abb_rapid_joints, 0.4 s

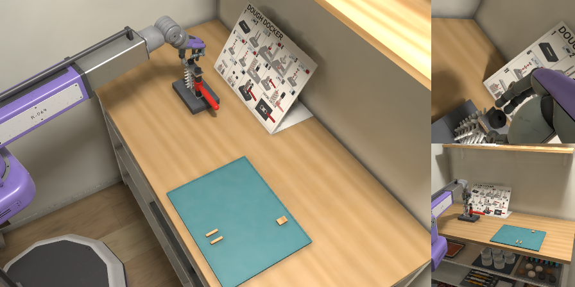R joints 5 93 186 6 -56 -11, 823 -31 161, 0 -1 -100, 100 8 0, 33, tips 15 23 122, 24 72 123, 6 72 123, -8 31 78, -18 32 70. Torso joints 708. Base. Camera 27 -942 1172, 45 44 -78, 70 -71 0
MoveAbsJ [4.6,92.9,185.6,6.3,-56.4,-11.3], vmax, fine, tool0;
g_MoveTo 33.4;
Set_thumb [14.6,23.2,122.0];
Set_index [23.9,71.6,123.0];
Set_middle [6.0,71.5,122.9];
Set_ring [-8.3,31.2,77.9];
Set_little [-17.9,32.4,70.0];
Set_torso [708.1];
Set_base [0.0,0.0,0.0];

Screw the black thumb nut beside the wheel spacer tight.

MoveAbsJ [4.4,92.9,184.7,5.0,-56.2,-9.4], vmax, fine, tool0;
g_MoveTo 29.5;
Set_thumb [14.6,26.2,122.0];
Set_index [23.9,68.6,123.0];
Set_middle [6.0,68.5,122.9];
Set_ring [-8.6,30.8,76.5];
Set_little [-17.5,32.0,69.8];
Set_base [0.2,0.0,0.0];
